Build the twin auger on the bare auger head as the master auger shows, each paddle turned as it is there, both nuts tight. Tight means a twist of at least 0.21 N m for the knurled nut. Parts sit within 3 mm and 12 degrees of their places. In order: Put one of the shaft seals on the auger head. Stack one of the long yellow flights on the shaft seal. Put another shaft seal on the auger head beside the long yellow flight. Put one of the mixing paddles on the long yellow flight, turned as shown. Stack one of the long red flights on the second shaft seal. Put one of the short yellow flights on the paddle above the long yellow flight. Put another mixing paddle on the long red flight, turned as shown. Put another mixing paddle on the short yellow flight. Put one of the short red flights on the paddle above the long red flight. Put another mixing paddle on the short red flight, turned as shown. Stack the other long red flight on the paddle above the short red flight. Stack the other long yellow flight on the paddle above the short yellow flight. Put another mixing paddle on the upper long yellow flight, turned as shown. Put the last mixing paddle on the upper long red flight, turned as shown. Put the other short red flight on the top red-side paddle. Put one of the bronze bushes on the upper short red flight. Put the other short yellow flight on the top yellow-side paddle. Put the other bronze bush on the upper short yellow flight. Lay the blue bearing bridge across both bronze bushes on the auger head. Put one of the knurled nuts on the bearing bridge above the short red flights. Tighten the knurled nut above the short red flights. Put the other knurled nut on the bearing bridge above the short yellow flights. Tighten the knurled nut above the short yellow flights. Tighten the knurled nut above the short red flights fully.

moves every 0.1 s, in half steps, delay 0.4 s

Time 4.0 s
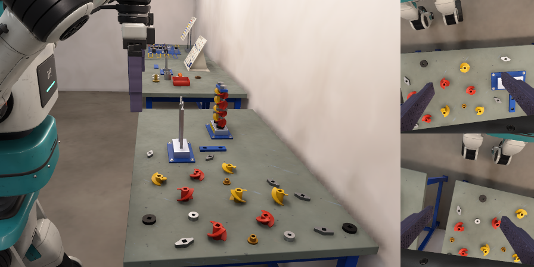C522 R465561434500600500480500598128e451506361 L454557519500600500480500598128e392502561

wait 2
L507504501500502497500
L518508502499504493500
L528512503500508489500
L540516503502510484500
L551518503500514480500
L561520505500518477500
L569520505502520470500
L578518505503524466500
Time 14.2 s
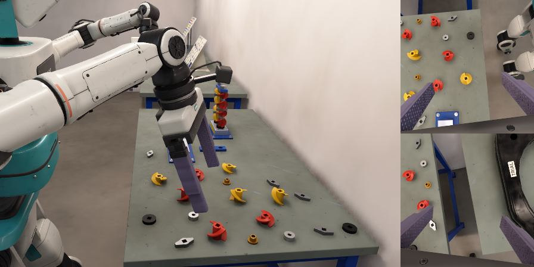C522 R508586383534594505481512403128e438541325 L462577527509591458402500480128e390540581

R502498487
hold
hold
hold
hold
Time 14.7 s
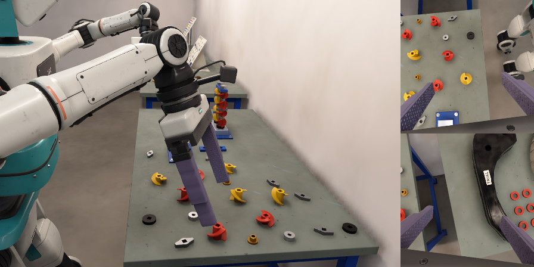C522 R510585371536593492477501403128e436542323 L462577527509591458402500480128e390540581

B500500501
B500500505
B500500511
B500500519
B500500526
R501500501 L499500501 B500500533
B500500540
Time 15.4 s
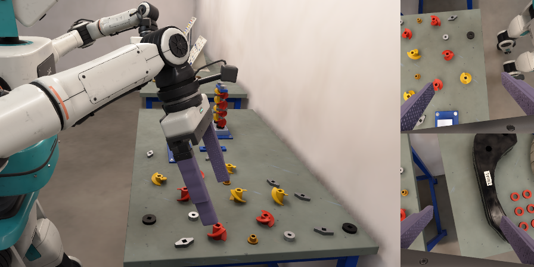C522 R511585372537593492478501402128e437542324 L462577527509591459402500479128e389540581

L499500501 B500500546
R500500503 B500500551
B500500557
R500500500499500499500 B500500562
R500498500 L499500501 B500500567
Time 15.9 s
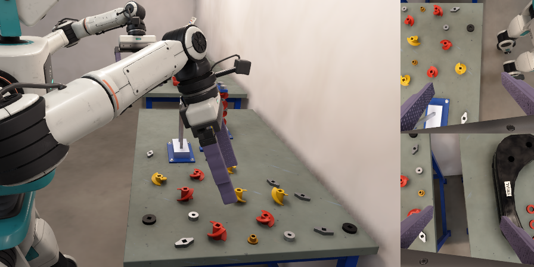C522 R519585390537593497491501400128e450542332 L450577538514591460406500467128e374540582

B500500570
B500500574
B500500577
R499500501 L500500500500498500500 B500500579
B500500580
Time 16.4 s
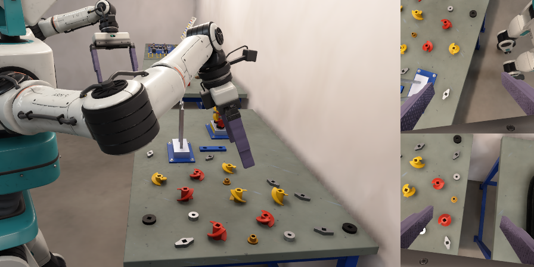C522 R528585423537593504512500401128e474542353 L429577553522591464415500448128e343540579

R500500500 B500500581
B500500581
B500500581
B500500580
B500500578
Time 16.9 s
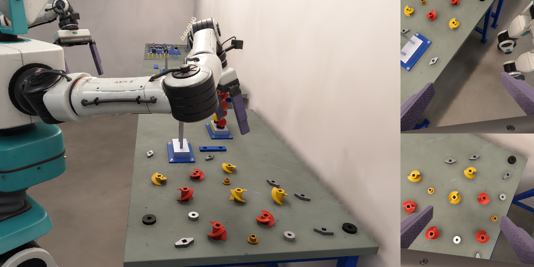C522 R526585475534593516543500410128e497541388 L390577566533590474437500422128e304540564

R500500500 B500500576
B500500573
B500500569
B500500565
B500500561
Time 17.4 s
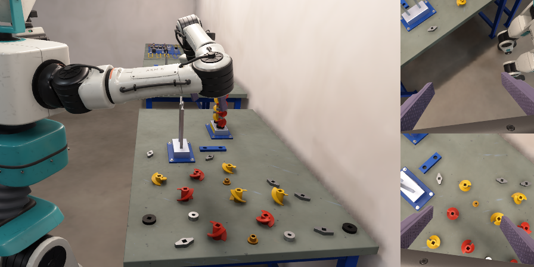C522 R512585517528593525567500426128e509541429 L356577566539590484461500408128e270540537

B500500556
R501500499 B500500550
B500500544
B500500538
L503500500 B500500531
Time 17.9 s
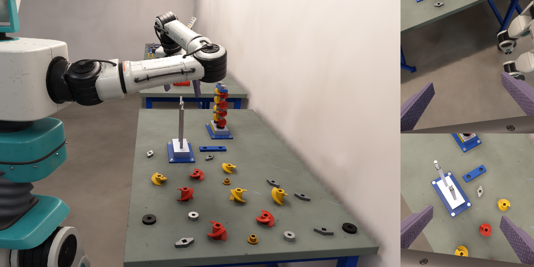C522 R486585554520593532585500448128e508541466 L323577557542590496489500401128e250540508

B500500524
R501500499 L501500501499502501500 B500500517
R503500497 L501500501 B500500510
B501500502
B505500492
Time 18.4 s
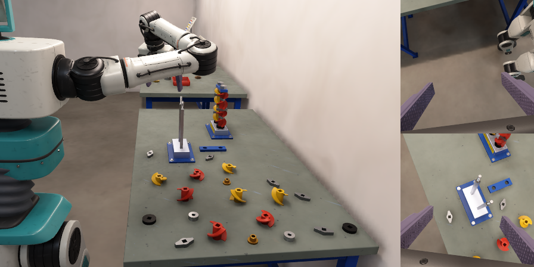C522 R469585570515593535592500461128e503542487 L307577548543590502504500400128e241540487

B511500481
B519500470
R501502501 B526499459
L503502503 B532498449
R503502500 B537498441
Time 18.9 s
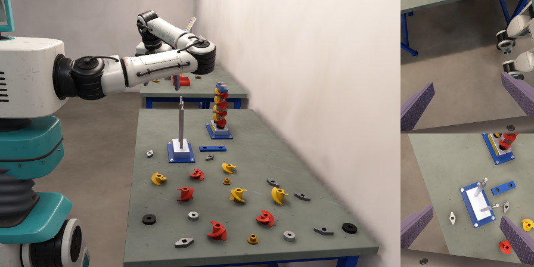C522 R467584571514593535593500462128e502542491 L305577548542591502505500400128e241540485

B541498435
L501500501 B543497430
B545497426
R504500499 B546497424
B546497425
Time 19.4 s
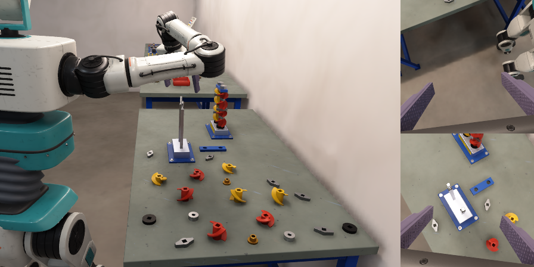C522 R488585568520593532585500447128e509542483 L324577573542591495488500401128e250540522

R500500500 B545497428
B542497432
B538497438
B534498445
B529499454
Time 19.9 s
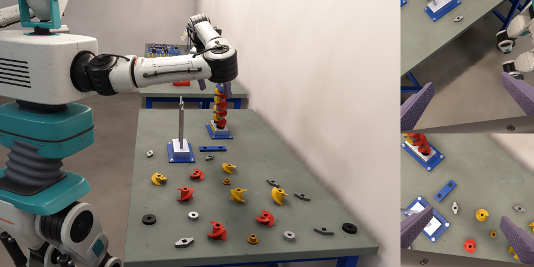C522 R523585554529593524564500424128e516542468 L369577609538591482458499409128e279540579

R499500501 L497500500 B522499464
B515499474
B508500486
R499498501 L496498499
hold
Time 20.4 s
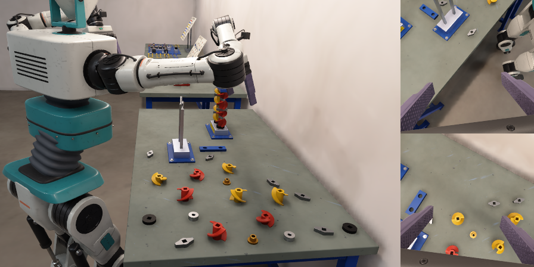C522 R544585539533593518547500412128e518542455 L405577625533591474439499421128e313540617

hold
hold
hold
hold
hold
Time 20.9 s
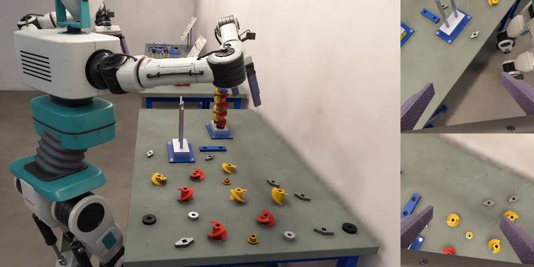C522 R546584536534593516543500410128e519542452 L411577627532591473437500423128e321540624

R517514483501502499460
R536530465501504496460
R550542448503506494460
R560550438503506492500
R564552434504506490460
R564550434504506490460
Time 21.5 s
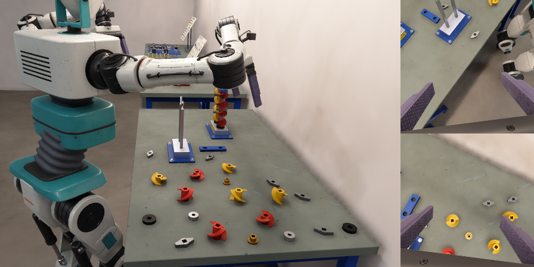C522 R548586535535592517543500410128e518543451 L411577627532591473437500423128e321540624

R563550433504506490478
R563550433504506490500
R564550434503508492500
R564550434501508490500
R564548434503506489500
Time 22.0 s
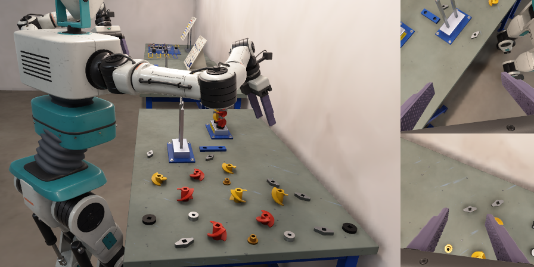C522 R564599518542589517538500407060e512552436 L411577627532591473437500423128e321540624

R564548431504506490500e479512479
R564548431503506492500e485512487
R564546434501506490500e492506491
R564546434503508489500e496500496
R564548431504508490500e503500503
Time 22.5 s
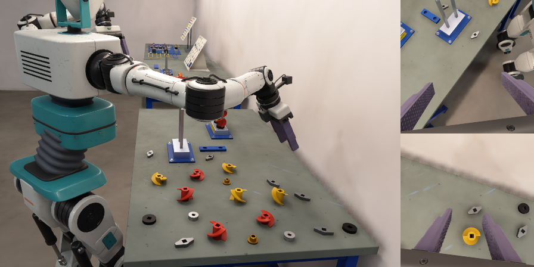C522 R582613499551584517532500405058e504556427 L411577627532591473437500423128e321540624

R566548433503506492500e506500509
R564550434501506490500
R563552438501508490500
R560552438501508490500
R554546447503506492500
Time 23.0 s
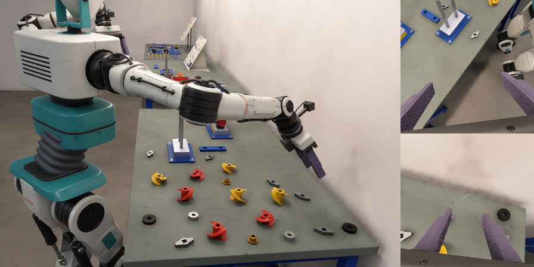C522 R600627480559579516526500403058e503557425 L411577627532591473437500423128e321540624

R546542455501504493500
R540542464501504493500
R530544473501504493500e524528541
R521540482500504494500e514532531
R510526490
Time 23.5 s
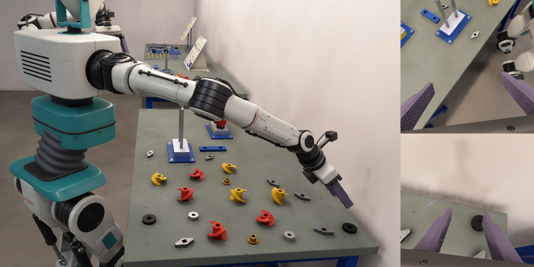C522 R617641463566574514520500402058e509556433 L411577627532591473437500423128e321540624

hold
hold
hold
hold
R500504500
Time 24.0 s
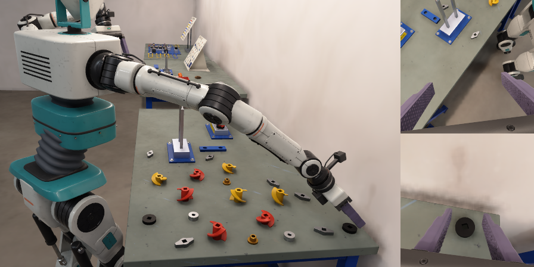C522 R624651456570571512517500401058e514562442 L411577627532591473437500423128e321540624

R500516500
R500532503
R501536501
R500532500
R500518497
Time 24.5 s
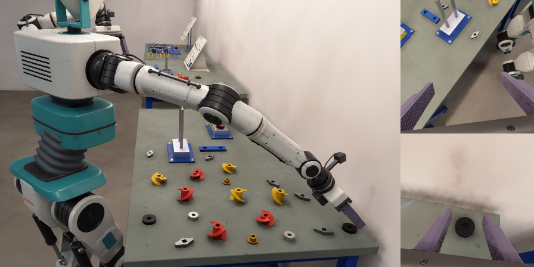C522 R624651456570571512517500401058e515562442 L411577627532591473437500423128e321540624

R500506500
hold
R500502500500500500474
hold
hold
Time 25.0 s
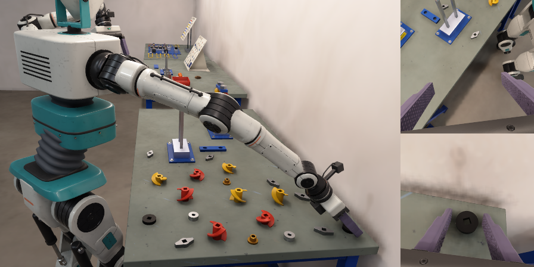C522 R624659456570571512517500401058e515569445 L411577627532591473437500423128e321540624

hold
hold
hold
hold
R500500503500500500493
R500500503500500500504
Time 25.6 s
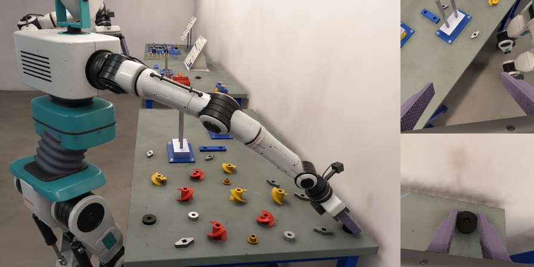C522 R624659456570571512517500401038e515569445 L411577627532591473437500423128e321540624

hold
R500500500
hold
hold
hold
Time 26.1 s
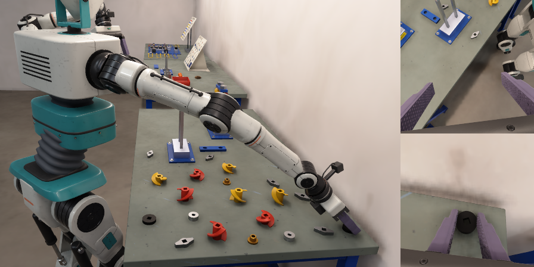C522 R624659456570571512517500401036e515569445 L411577627532591473437500423128e321540624

R493480507500494500500
R483460520500486500500
R466450539501476501500
R450452558501468501500
R441456566500464500500
R439458569500464500500
R439460572501464501500
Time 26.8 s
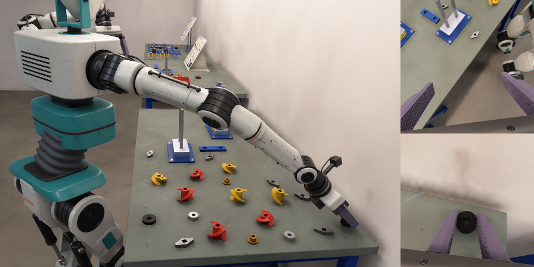C522 R622654459569571517524500403037e514564442 L411577627532591473437500423128e321540624

R439462572501464501500
R436462572501464501500
R434464570501464501500
R437464570500464500500
R437466570500464500500
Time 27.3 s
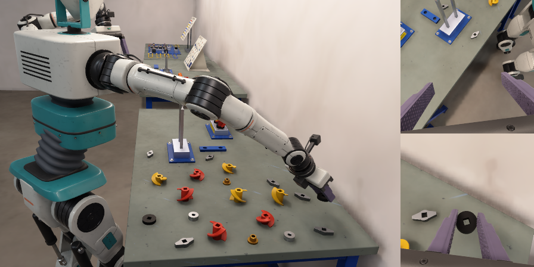C522 R606642477560571538554500416037e507555429 L411577627532591473437500423128e321540624

R437468567501464501500
R436468566503464500500
R434468567501464501500
R434468567501464501500
R434468565500464500500
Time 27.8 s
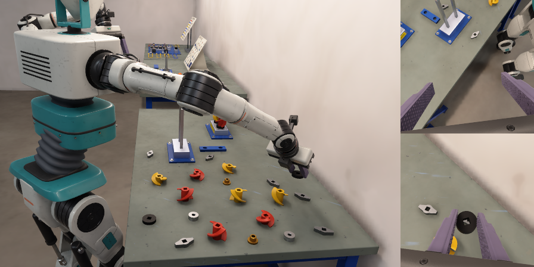C522 R588633495544571555579499439037e501551424 L411577627532591473437500423128e321540624

R434468565500466500500
R434470565501466501500
R434472565501464501500
R436472563500464500500
R434470562500466500500
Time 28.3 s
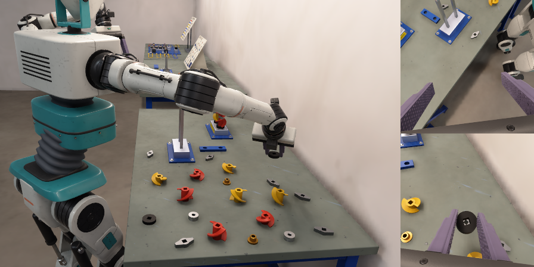C522 R570624513523571567595499469037e500550423 L411577627532591473437500423128e321540624

R434470562501466501500
R434470562501466501500
R434472562500466500500
R434472559500466500500
R434472559500464500500
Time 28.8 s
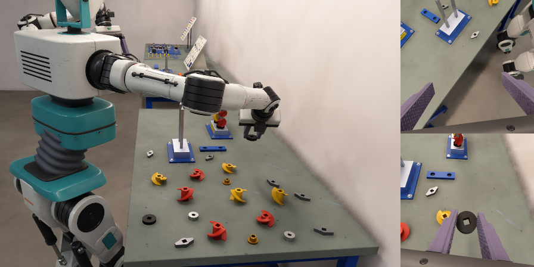C522 R553616529502571571600500498037e504552426 L411577627532591473437500423128e321540624

R434472559500464500500e535508553
R436472560501466501500e533502557 Le499496499
R434472559501466501500
R436472557500466500500
R436474557500466500500
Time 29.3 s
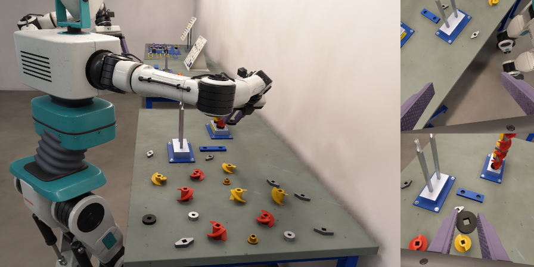C522 R533608548476571566594500535037e512555436 L411577627532591473437500423128e321540624

R434476559500466500500
R434476559500466500500
R436476557500466500500
R436476557500466500500
R436478557501466501500e506490598
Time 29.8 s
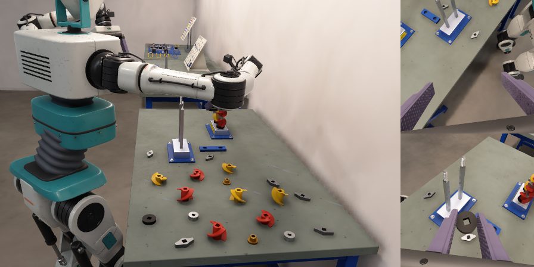C522 R515600564455571555577500564037e520556454 L411577627532591473437500423128e321539624

R436482557501468501500
R437488559501468499500
R440494556501468499500
R452506542500474500500
R467514527500482500500
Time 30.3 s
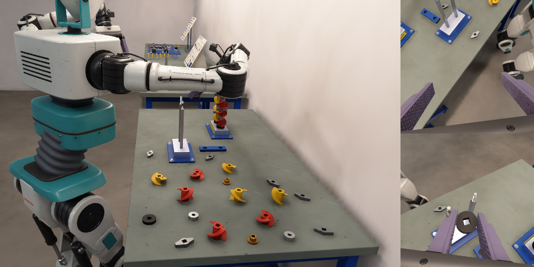C522 R496594580439571536552501586037e524556480 L411577627532591473437500423128e321540624

R486512511500490500500
hold
hold
hold
R500506500
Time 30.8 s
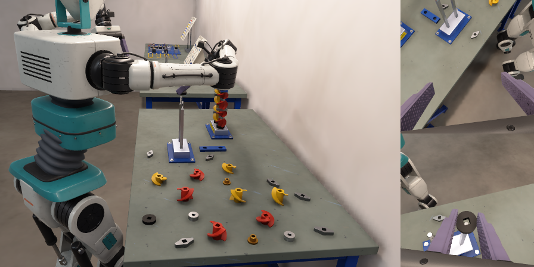C522 R483594592432571520529500596037e520556503 L411577627532591473437500423128e321540624

R499512501
R500514500
R500518500
R500528500
R500536500
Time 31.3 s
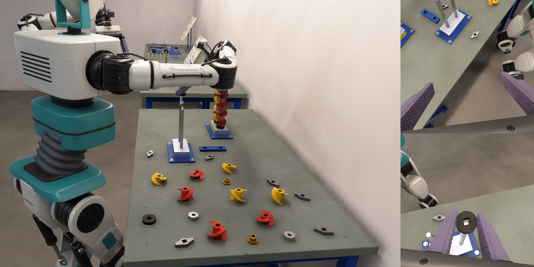C522 R483596592432571520529500596037e520556504 L411577627532591473437500423128e321540624

R501538501
R500540500
R500560500
R500582500
R500590500e493534501
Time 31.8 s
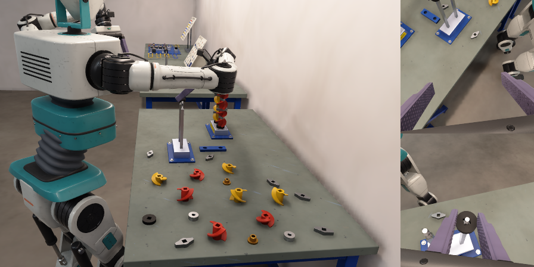C522 R483602592432571520529500596037e520559504 L411577627532591473437500423128e321540624

R500592500e490534504
R500592500e489538508
R500592500e487540507
R501590501e484540510
R500584500e483538511
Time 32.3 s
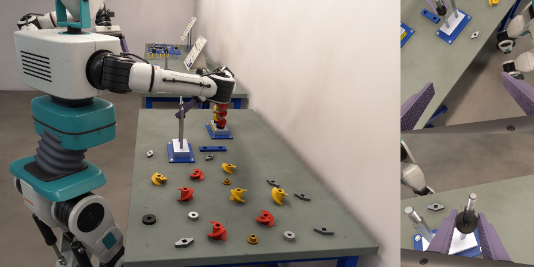C522 R483622592432571520529500596038e519567504 L411577627532591473437500423128e321539624

R500558500e486526506
R500530500501500499515e493512504
hold
R500502500
hold
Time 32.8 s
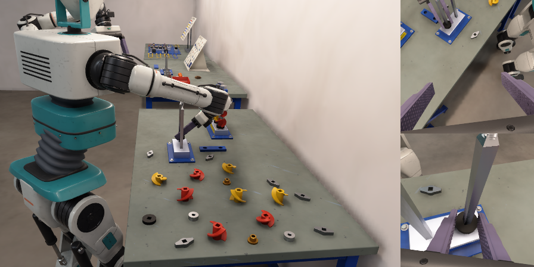C522 R483647592432571520529500596038e514578507 L411577627532591473437500423128e321540624

hold
hold
hold
hold
R524496493500502500500
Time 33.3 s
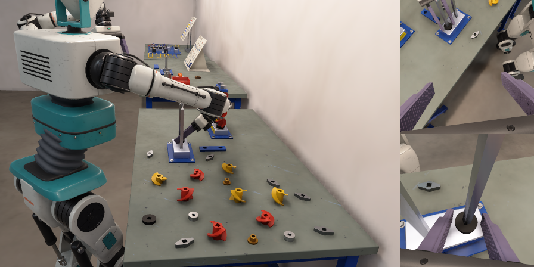C522 R483649592432571521529500596053e513580508 L411577627532591473437500423128e321539624

R550492482499506499500
R564488465497516497500
R567486448497526494519
R564486431497532491500
R556488423496534493500
R549490421494534494500
R546492418494532494500
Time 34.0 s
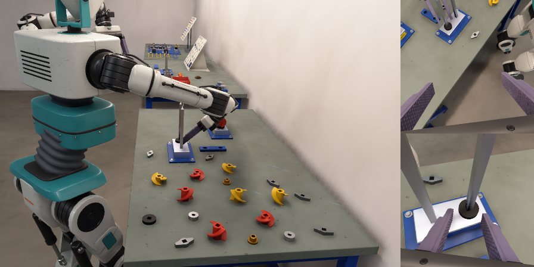C522 R492648588435572524535500594053e516578502 L411577627532591473437500423128e321539624

R543492415494532494500
R542490414494532494500
R540490415494532494500
R539492414493532496500
R539492411492532497500
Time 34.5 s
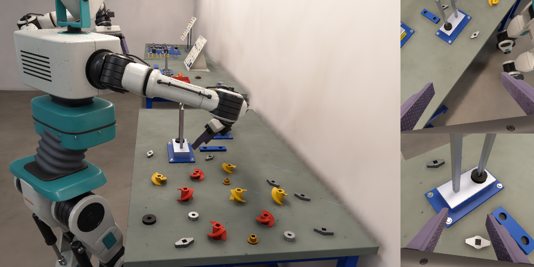C522 R508644567451578540563500578072e522571471 L411577627532591473437500423128e321539624

R537492410492532497500
R536492411493532496500
R536492411492532497500
R537494410492532497500
R537496410492532497500e455472446
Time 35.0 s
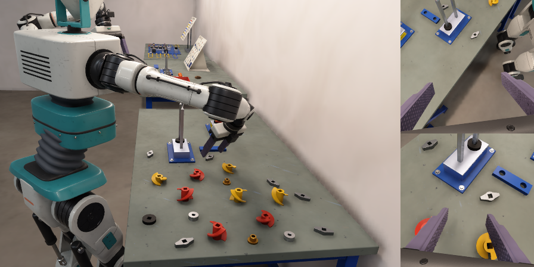C522 R520642543469582548584500554072e515561444 L411577627532591473437500423128e321539624

R537498410492532500500
R537498410492534500500
R536504408490534499500
R533510414492530500500
R525520437494524500500
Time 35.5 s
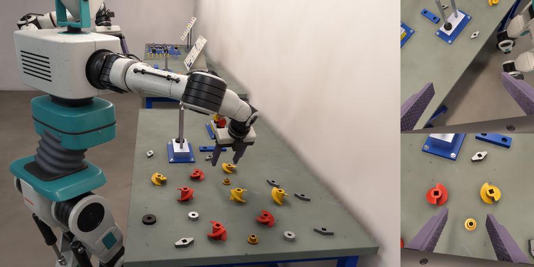C522 R530640517488587548597500525072e503551425 L411577627532591473437500423128e321539624

R516528462494516500500
R507518482
hold
R500500500
hold
